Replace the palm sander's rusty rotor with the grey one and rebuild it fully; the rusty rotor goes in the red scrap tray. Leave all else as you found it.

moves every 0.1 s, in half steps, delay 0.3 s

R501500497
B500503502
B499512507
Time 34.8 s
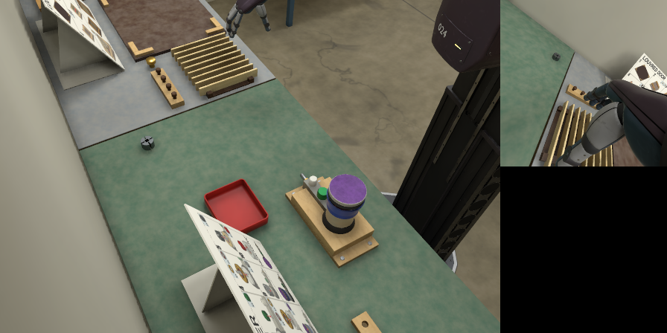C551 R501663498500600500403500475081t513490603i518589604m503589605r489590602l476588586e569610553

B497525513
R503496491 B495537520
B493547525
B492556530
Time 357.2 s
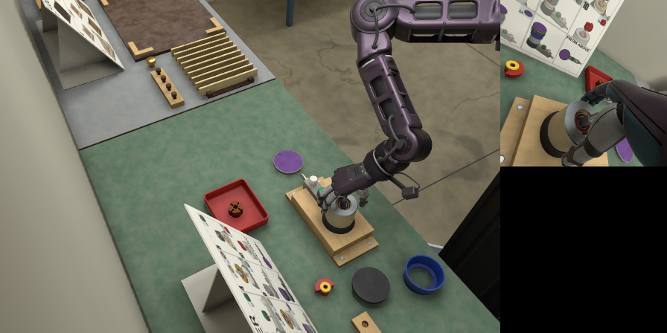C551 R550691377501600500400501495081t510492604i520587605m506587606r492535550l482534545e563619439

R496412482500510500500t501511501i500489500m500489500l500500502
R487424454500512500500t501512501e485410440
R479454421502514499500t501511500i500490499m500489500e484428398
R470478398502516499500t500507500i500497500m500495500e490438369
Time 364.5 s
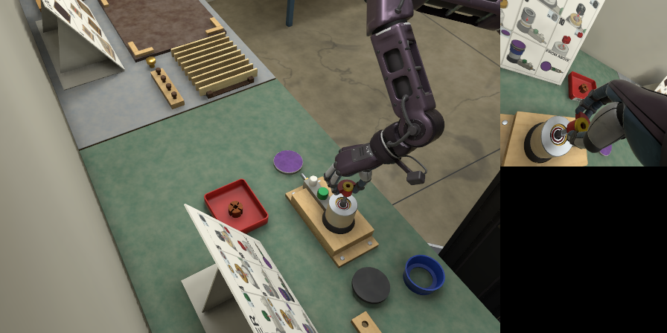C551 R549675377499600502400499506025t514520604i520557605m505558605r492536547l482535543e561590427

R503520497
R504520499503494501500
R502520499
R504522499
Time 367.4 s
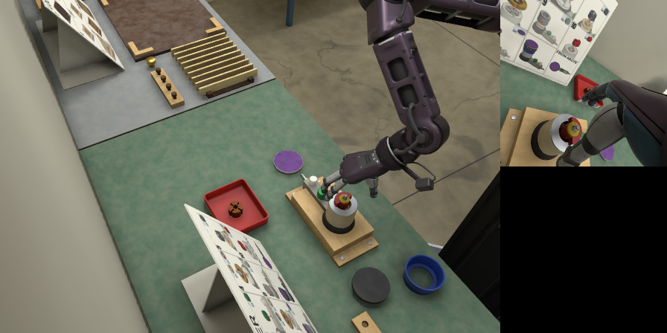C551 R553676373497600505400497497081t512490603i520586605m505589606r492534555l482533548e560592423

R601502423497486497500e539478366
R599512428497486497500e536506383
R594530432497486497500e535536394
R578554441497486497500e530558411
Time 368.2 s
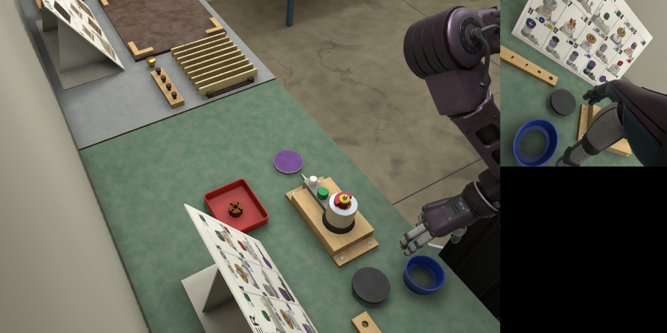C551 R589684346500600501402500479081t512489603i520589604m505589606r492534556l482533550e571594376

R503546501
hold
hold
hold
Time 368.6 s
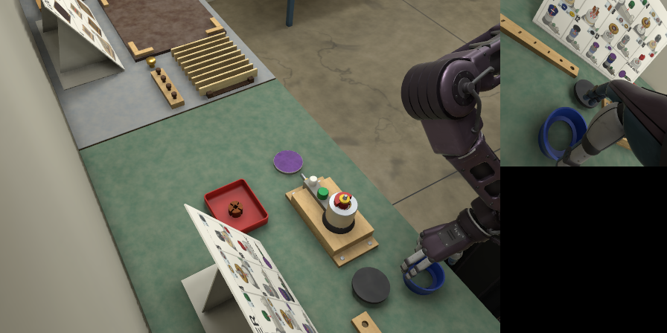C551 R590699344500600500403500475081t512489603i520589604m505589606r492534556l482533550e572606373

R502518499
R500536500
R503540501
R503530501
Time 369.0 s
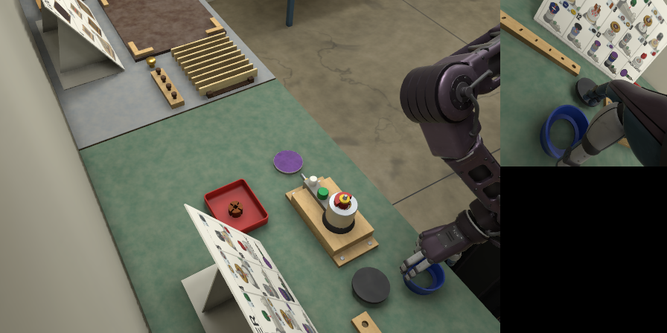C551 R591700344500600500403500475081t512489603i520589604m505589606r492534556l482533550e572609372

R503518501
hold
hold
Rt500505502i500493502m500495500
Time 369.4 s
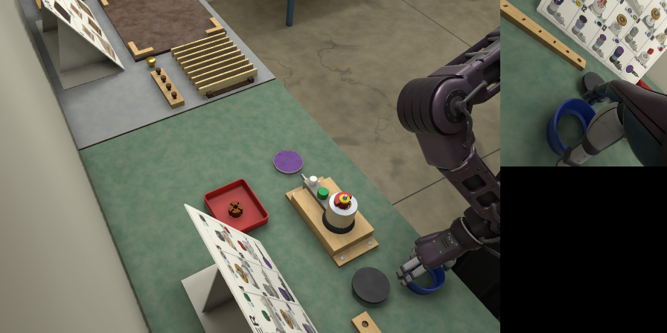C551 R591706345500600500403500475081t512489603i520589604m505589606r492534556l482533550e573614372

Ri500491501
Rt501500500
R502500499t500498500i500499500m500496500
Ri500502500m500496499
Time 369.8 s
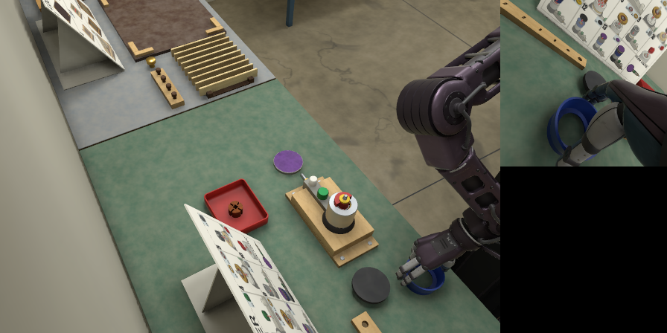C551 R591707345500600500403500475080t512492604i520583605m505585606r492534556l482533550e573615373

Rm500496500
Rm500495500
Rm501495500
Rm501495500
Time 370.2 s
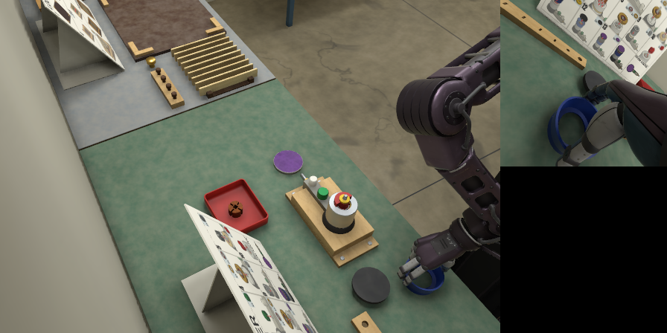C551 R591707345500600500403500475079t513490603i520583605m505581605r492534556l482533550e573615372

Rt500516503i500494501m500496500r500500499l500500499
Rt501529504i500488502m499491500r500500497l500500498
R502498499t501538501i499483501m499486498l501500498
R502490499t501533501m500482498l501500498
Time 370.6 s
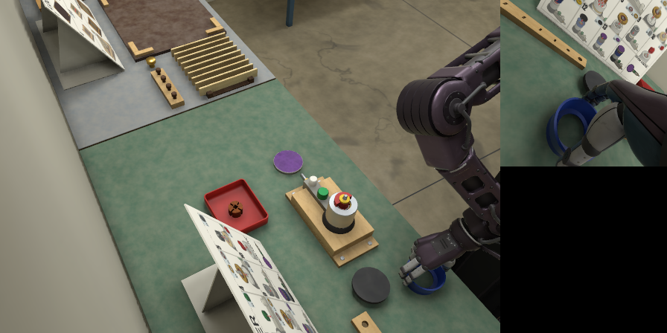C551 R591707345500600500403500475079t513489603i520583605m506578605r492534556l482533550e573615372

R502478499r500500498l501500498
R502452499r500500498e497456499
R502420499r500500498l500500498
R502396499e498404507
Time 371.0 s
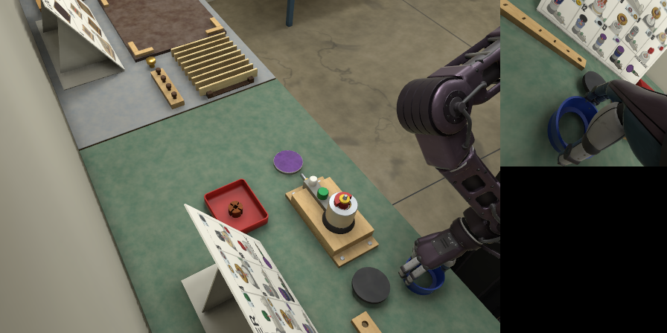C551 R591705345500600500403500475071t513496605i520579606m505579605r492534552l483533547e572614373

R502384499t500531501r500500498l500500498e497392518
R496384506e499390530
R483386514e496394552
R462406531r500501498l500501499e488408575
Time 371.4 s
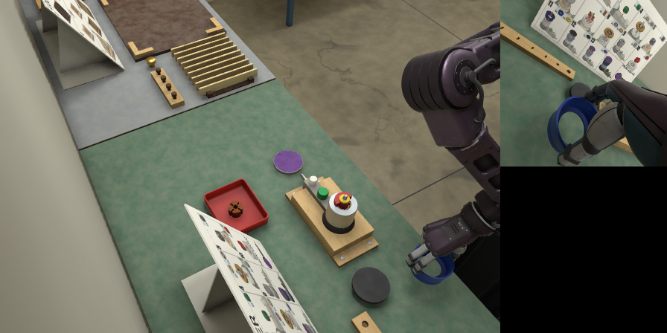C551 R591690345500600500403500475071t513496605i520579606m505579605r492533551l482533546e571603374

R436436550e477432600
R418466564e472458616
R409486569e472476622
R407496572r499501499l500501499e476490627
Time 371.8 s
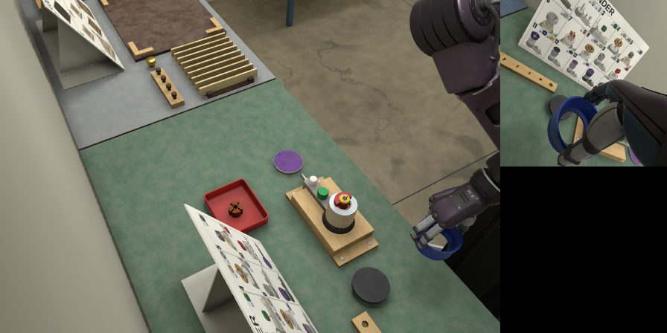C551 R584669350500600500403500475071t513495605i520579606m505579605r492534548l482534544e569580388

R407498572e478514641
R409500571e482538655
R409500571e492556660
R423508560e500562632
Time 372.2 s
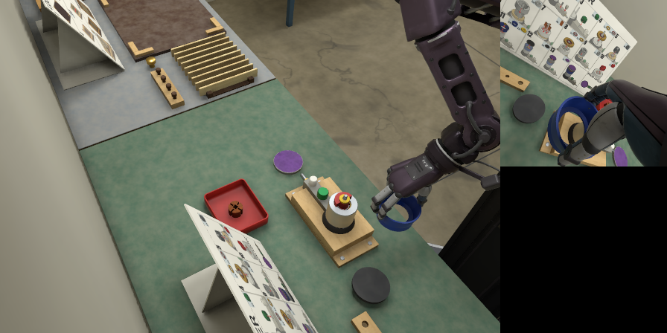C551 R568668362501600500403500475071t513495605i520579606m505579605r492535547l482535543e565577405

R448524542e502562585
R475530521e499548542
R491520505e499526515
Re499508504
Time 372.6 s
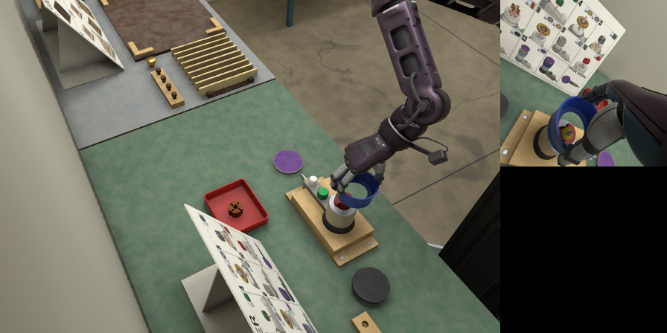C551 R552669375501600500403501475071t513495605i520579606m505579605r491535547l482535543e563585434

R502500499500500500500
hold
hold
R506518498502500499500e496522501
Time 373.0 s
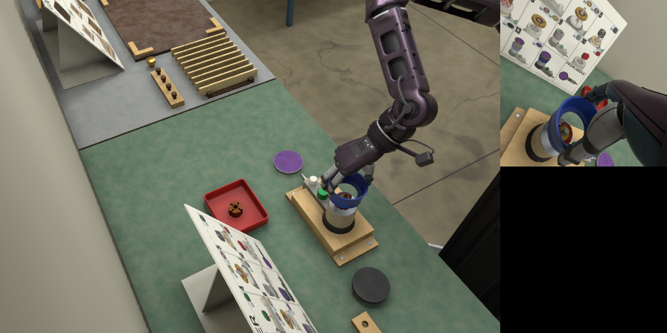C551 R550672376500600500403500475071t513495605i520579606m505579605r491535547l482535543e563592439

R507536496e492542496
R508544498504500499500e492550501
R504540499e495546504
R504532499e497540505
